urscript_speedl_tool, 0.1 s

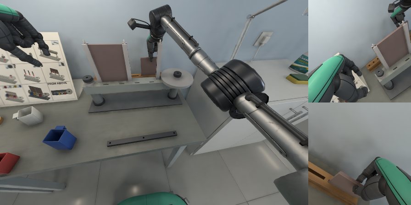R -8 256 570, 0 100 0, -18 0 98, 0, tips 15 34 125, 17 52 126, 6 44 67, -10 41 59, -21 40 54. L -298 130 275, 8 98 18, 4 17 -98, 17, tips 15 -24 125, 15 -69 126, 6 -44 74, -10 -40 66, -21 -39 60. Base. Head -8 30. Camera 403, 3 74 67, 100 -4 0

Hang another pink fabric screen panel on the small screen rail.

speedl(in_tool([0.001, -0.003, -0.014, 0.00, 0.00, 0.00]), a=5) # right
rq_move(255) # right
set_thumb([0.000, 0.000, 0.000]) # right
set_index([0.000, 0.000, 0.000]) # right
set_middle([0.000, 0.010, -0.015]) # right
set_ring([0.000, 0.000, 0.000]) # right
set_little([0.000, 0.000, 0.000]) # right
speedl(in_tool([0.000, 0.000, 0.000, 0.00, 0.00, 0.00]), a=5) # left
rq_move(211) # left
set_thumb([0.000, 0.000, 0.000]) # left
set_index([0.000, 0.000, 0.000]) # left
set_middle([0.000, 0.000, 0.000]) # left
set_ring([0.000, 0.000, 0.000]) # left
set_little([0.000, 0.000, 0.000]) # left
set_base([0.000, 0.000, 0.00])
set_head([0.00, 0.00])
